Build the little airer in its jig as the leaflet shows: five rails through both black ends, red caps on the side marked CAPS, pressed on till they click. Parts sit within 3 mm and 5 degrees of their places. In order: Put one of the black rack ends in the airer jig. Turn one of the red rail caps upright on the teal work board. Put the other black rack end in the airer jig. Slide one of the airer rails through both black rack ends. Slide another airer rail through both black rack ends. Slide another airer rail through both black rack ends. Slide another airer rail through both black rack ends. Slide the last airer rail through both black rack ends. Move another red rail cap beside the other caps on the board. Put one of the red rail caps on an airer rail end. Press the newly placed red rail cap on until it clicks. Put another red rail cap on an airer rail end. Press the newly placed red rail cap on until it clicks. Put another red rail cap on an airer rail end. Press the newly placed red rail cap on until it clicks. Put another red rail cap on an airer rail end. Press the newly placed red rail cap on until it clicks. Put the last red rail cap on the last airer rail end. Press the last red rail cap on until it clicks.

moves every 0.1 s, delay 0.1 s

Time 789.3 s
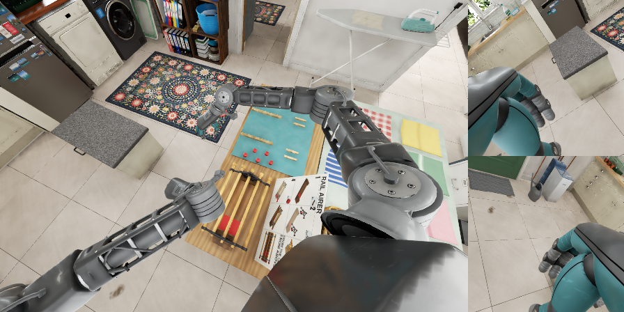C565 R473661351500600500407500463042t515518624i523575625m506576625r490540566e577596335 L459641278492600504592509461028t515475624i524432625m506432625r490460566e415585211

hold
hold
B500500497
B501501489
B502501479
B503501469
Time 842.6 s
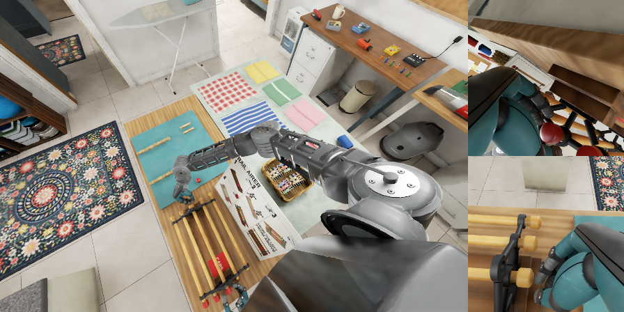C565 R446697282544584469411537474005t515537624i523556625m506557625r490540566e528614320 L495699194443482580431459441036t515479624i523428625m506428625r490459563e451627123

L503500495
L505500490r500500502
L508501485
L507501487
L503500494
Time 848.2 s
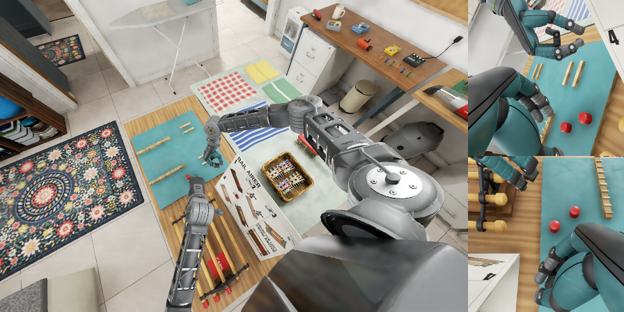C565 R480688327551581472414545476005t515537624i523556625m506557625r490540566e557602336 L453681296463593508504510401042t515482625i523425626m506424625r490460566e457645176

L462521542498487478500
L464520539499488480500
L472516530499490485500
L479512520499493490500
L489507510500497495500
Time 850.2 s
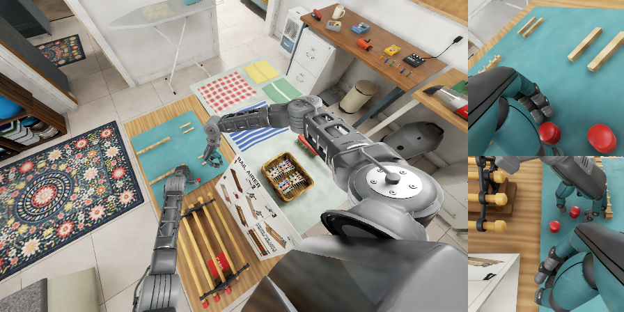C565 R480688327551581472414545476005t515537624i523556625m506557625r490540566e557602336 L434712318500600500529500404042t515482625i523426626m506424625r490460566e450632210

hold
Lt500494500i500506500m500505500
hold
Lt500494500i500506500m500505500
Lt500495500i500507500m500505500
Lt500495500i500507500m500505500
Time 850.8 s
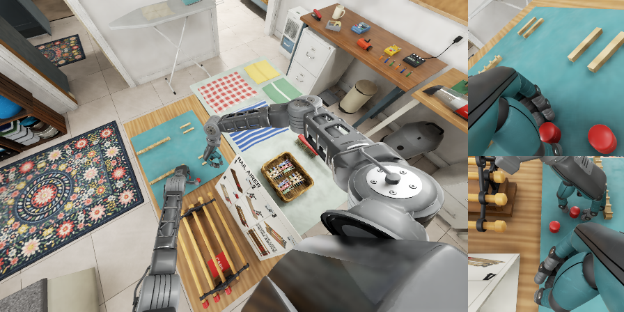C565 R480688327551581472414545476005t515537624i523556625m506557625r490540566e557602336 L434712318500600500529500404030t515476625i524431626m506430625r490460566e450632210

Lt500495500i500507500m500505500
Lt500495500i500507499m500505500
Lt500495500i500508499m500505500
L500494499t500500499i500502500m500505500
L501483499500500501500t500494498i499504499m500502499
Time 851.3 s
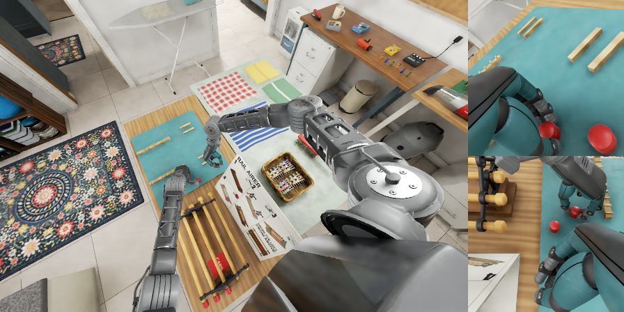C565 R480688327551581472414545476005t515537624i523556625m506557625r490540566e557602336 L434712317500600500529500404017t515471625i524440626m506437626r490460566e450632210

L507473494501504505500t502482495i498508497m500506497r500500498
L519469482502510512500t503472490i498513495m500510495r500500497
L529470470502514517500t503471489i497514494m499512494r500500497
L533471464503516520500t503472489i497515494m499514494r500500497
L533470463503517521500r500500497e490508456
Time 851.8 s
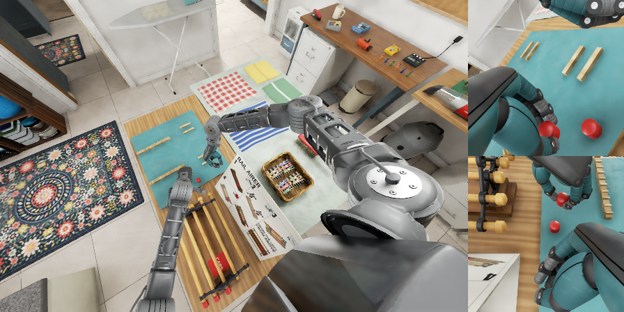C565 R480688327551581471414545476005t515537624i523556625m506557625r490540566e557602336 L442697309481598505513507401014t515468624i524440626m506438625r490460563e447637195

L533470463503517522500m500513494r500500497e490503460
L533472462503517522500i497515494r500500497e492501462
L534476459503517521500e493500462
L534480455503517521500r500499497e493498461
L534485450503517522500e495496459
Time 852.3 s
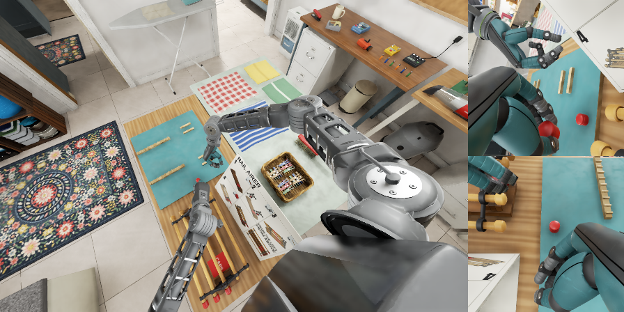C565 R480688327551581472414545476005t515537624i523556625m506557625r490540566e557602336 L459681288448582523477512403014t515468624i524440626m505439625r490460559e442640173

L533491447503517522500e497494457
L532497445503516520500r500499499e498491456
L532502444503515519500e500489457
L532505444503515520500e501488460
R495501496 L532506445503515519500e502488463
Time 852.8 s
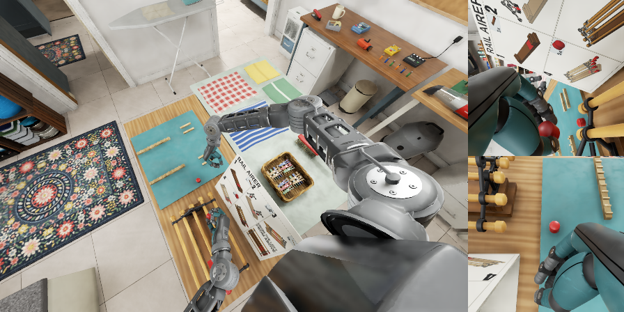C565 R480688327551581471414545476005t515537624i523556625m506557625r490540566e557602336 L476677259431556546446502416013t514468624i524440626m505439625r490458556e441636149

R486502490 L532505446503515519500e502487467
R473503481 L530504445503514519500e501486471
R462504472 L529504444503514519500
R456505466 L528503444503515519500
R454505464 L528502444503515519500
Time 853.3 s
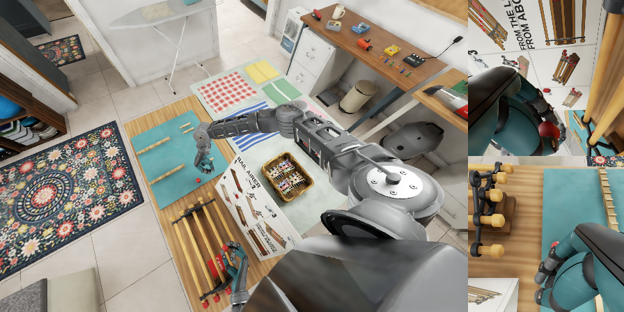C565 R467689317551581471414545476005t515537624i523556625m506557625r490540566e548605334 L493678230432528567427483433013t514468624i524440626m505439625r490458556e441628132

R461509462e463507482 L528504446503514519500
R476515458 L529506446503514519500
R493518461 L527515448503513516500
R504517469 L521529453502510512500t504476491i497514495m500511495r500499499e508505500
R508512481 L513541464502506508500t504478493i498513496m501510496
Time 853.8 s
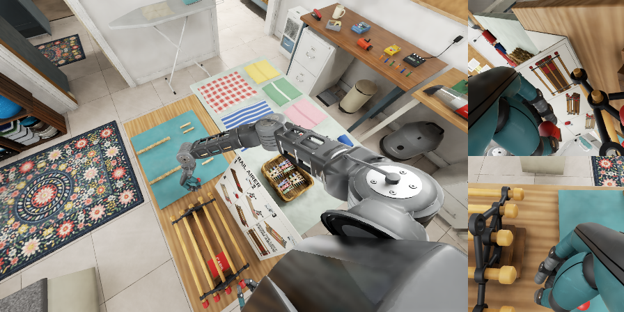C565 R454696296551581472414545476005t515537624i523556625m506557625r490540566e532610325 L509682201446503584421461452013t514468624i524440626m505439625r490458556e444622122

R507505488 L505547476t504476491i497514494
R505502491 L499539489t504474490i497516494m500512495
R505500491 L492522505499500500500t504472489i496516493m499513494
R504500494 L491508512
Lt503480493i497513495m500509496
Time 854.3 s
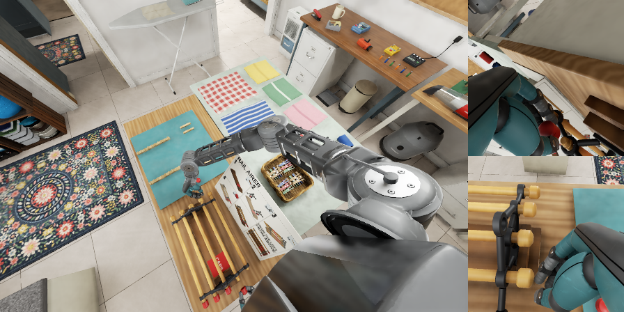C565 R457699290551581472414545476005t515537624i523556625m506557625r490540566e534613324 L510700194450499586422458454013t515468624i524440626m505439625r490457555e449629127

Lt503481493
hold
L500500500
L498500502
L495499505
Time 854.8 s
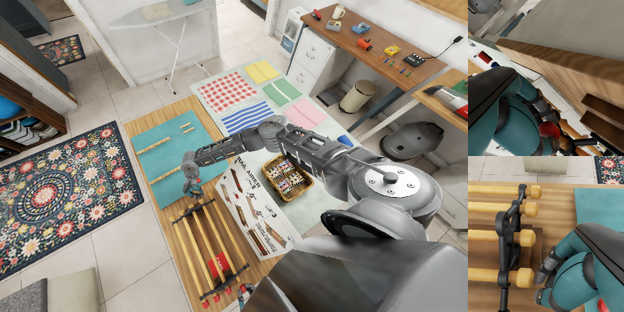C565 R457699289551581472414545476005t515537624i523556625m506557625r490540566e534613324 L509700195450500586422458454014t515468624i524440626m506439625r490457555e449629127

L494499507
L495499506
L496500504
L496500503
L497500503
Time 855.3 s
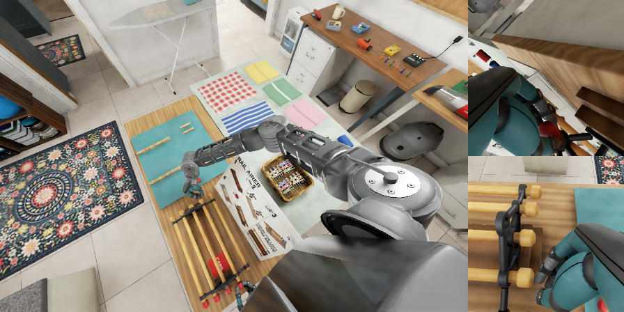C565 R457699289551581472414545476005t515537624i523556625m506557625r490540566e534613324 L506700198450500586422458454014t515468624i524440626m506439625r490457555e447628127

L500501502
L501501502
Ri501500500 L501499502
hold
L499499501
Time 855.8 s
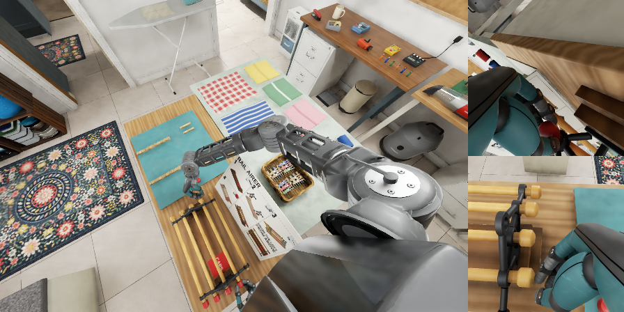C565 R457699289551581472414545476005t515537624i524557625m506557625r490540566e534613324 L506700199450500586422458454014t515468624i524440626m506439625r490457555e447629128

L498499502
L497500504
L497501505t503477492i497514495m500509496
Ri500501500 L497501506t504475490i497515494m500510495
L497500506t504472489i497516494m500512495
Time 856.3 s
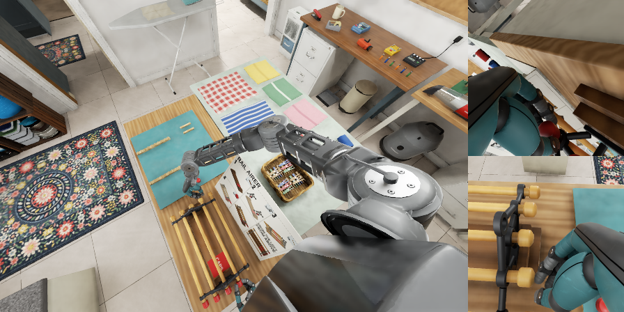C565 R457699290550582472414545476005t515537624i524556625m506557625r490540566e534613324 L506700200450500587422458455014t515468624i524441626m506439624r490457555e447628128

hold
hold
hold
L499500501
L501500498
L502500496
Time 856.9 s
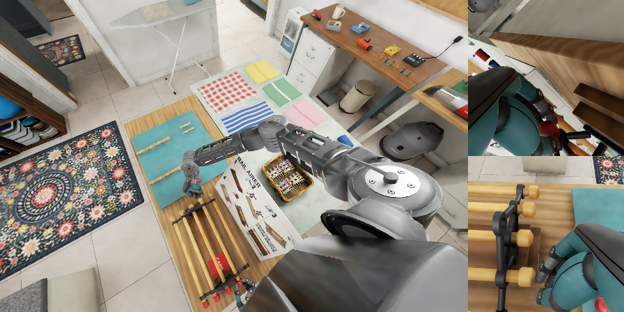C565 R457699290550582472414545476005t515537624i523557625m506557625r490540566e534613324 L506700200450500586422458454013t515468624i525441626m506439625r490457555e446628128

L503500496
Ri500499500 L502500497t503476491i496515494m500510496
Lt503481494i497513495m500508497
hold
hold
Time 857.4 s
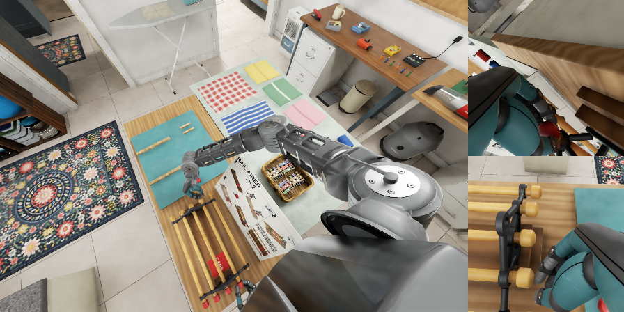C565 R457699289551581472414545476005t515537624i524557625m506557625r490540566e534613324 L507700198450500586422458454014t515468624i524440626m506439625r490457555e447629128

L500500500497500498500
L501499501494500497500
L501499502
L501499502499500499500
L500499501
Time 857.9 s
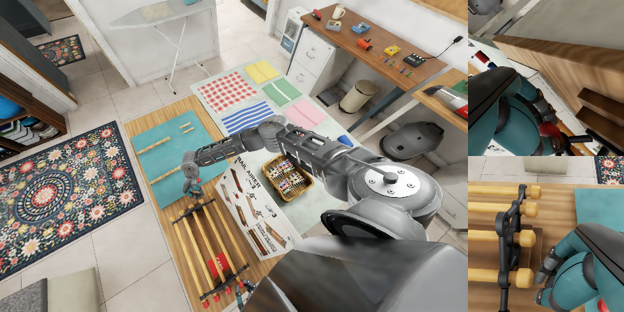C565 R457699289551581472414545476005t515537624i524556625m506557625r490540566e534613324 L507700199450506586421457457014t515468624i525441626m506439625r490457555e446627127

L499498501
L498499500
hold
L498501499
hold
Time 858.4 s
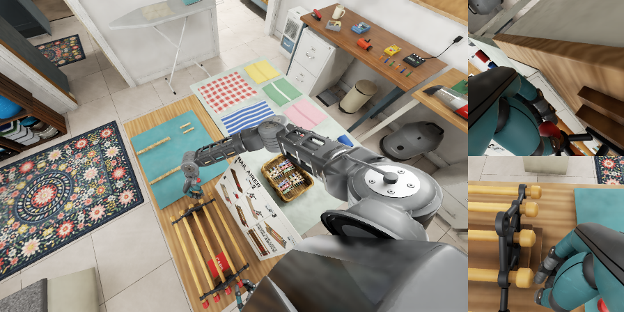C565 R457699289551581472414545476005t515537624i524556625m506557625r490540566e534613324 L506700199450506586420458457014t515468624i525441626m506439625r490457555e446627127

L499501500
L500502501
hold
L500501501
L499500502t504477492i496514494m500509496
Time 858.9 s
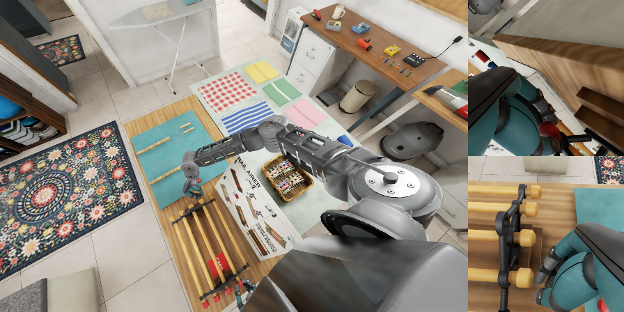C565 R457699289551581472414545476005t515537624i524556625m506557625r490540566e534613324 L506700199450506586420458456014t515468624i525441626m506439625r490457555e446627127

L498499504t504474490i496516493m500511495
L497499505t505472489i497517493m500512495
L498499504t504479493i498513495m500508497
L499500502t504480493
hold
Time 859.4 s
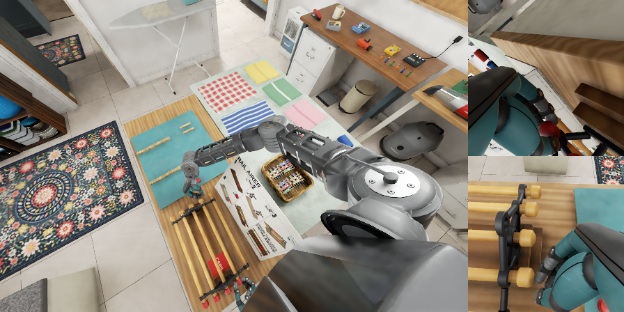C565 R457699289551581472414545476005t515537624i524556625m506557625r490540566e534613324 L505700201450506586420458456014t515468624i525441625m506439625r490457555e445627127

Ri500501500 L500500501
hold
Lt502485496i497510497m500506498
Lt501495499i499503499m500502499
Lt500501500i500499500m500499500
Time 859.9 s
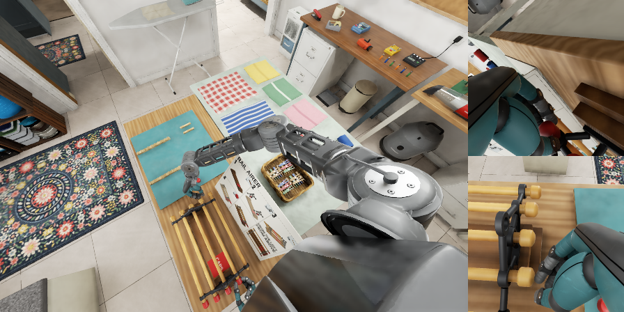C565 R457699289551581472414545476005t515537624i524557625m506557625r490540566e534613324 L505700201450506586420458457014t515469624i524440626m506439625r490457555e445627127

Lt500503500i500497500m500497500
Lt500505500i500496500m500495500
Lt500510499i500488499m500489500r500502505
Lt500507499i500490499m500492500r500503506
Lt500503500i499494500m501496500r500503507
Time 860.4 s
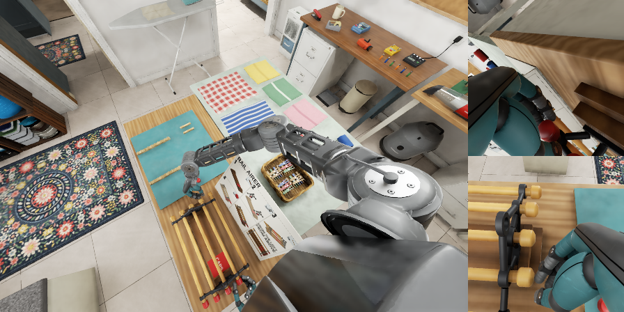C565 R457699289551581472414545476005t515537624i524557625m506557625r490540566e534613324 L505700201450506586420458456032t515477624i525431625m506430625r490458558e445627127

L500500499r500501506
L502500496
L504500492i500501500
L507500488
L508500486r500500501
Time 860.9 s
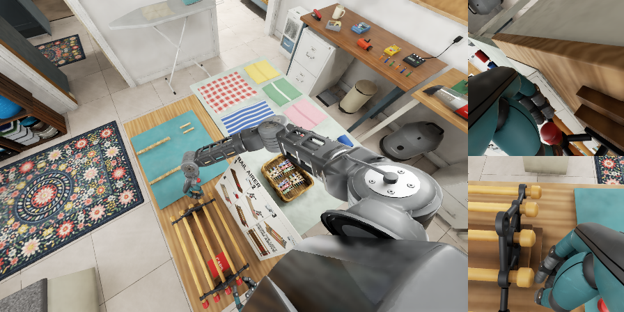C565 R457699289551581472414545476005t515537624i524557625m506557625r490540566e534613324 L506700199450506586420458457035t515478624i524428626m507428625r490460565e446627127

L506500490
hold
hold
hold
L498500493t500494500i500506500m500506500
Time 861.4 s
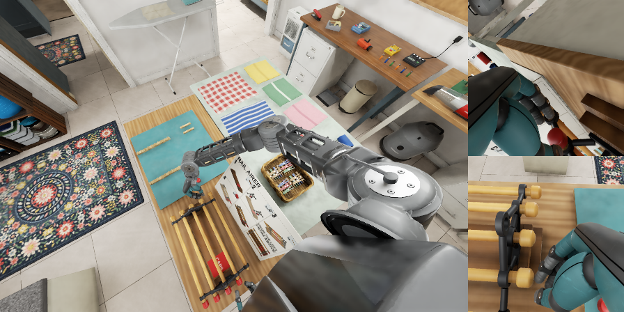C565 R457699289551581472414545476005t515537624i524557625m506557625r490540566e534613324 L509700196450506586420458457035t515478624i524428625m507428625r490460566e447627126

L497501488499501500500t500488500i500512500m500512500
L497502492t500488500i500513500m500512500
L497501501t500498499i500502499m500501499
L496500506t501489497i499506498m499505498r500499498
L495500507t500498500i500502500m500501500r500499500e496501505
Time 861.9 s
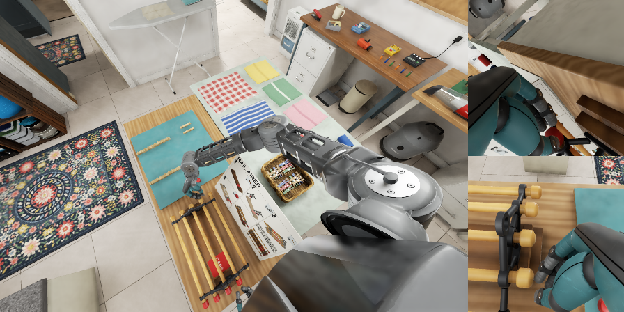C565 R457699289551581472414545476005t515537624i524557625m506557625r490540566e534613324 L507700193451507587420458458014t515467624i524439625m507438625r490460566e446626125

L495500507t501489497i499508499m500507499r500500499
L496500508t502483493i498510497m499509497r500500497
R500500499i500499500 L497501507t500501500i500501500m500500501r500500501
L496501507t500496499i500502499m500501500r500500499
R500500498 L496500506t501488495i499507497m500503498r500500497
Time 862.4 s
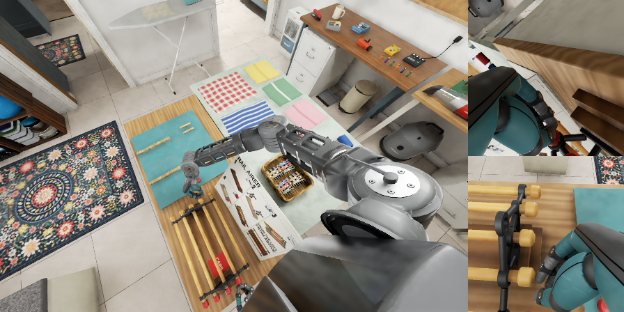C565 R457699290551582472414545476005t515537624i523557625m506557625r490540566e534613324 L505701197451507587420457458000t516458621i523446624m506447622r490459565e444626126

R502500497 L495500506t501487495m500503499r500500497
Lt501491496i499505498m500502500r500500497
R501501496 Lt501496499i499503499m500499502r500500497
R500501497i501500500 L498500500t500498499
L501500495r500499497
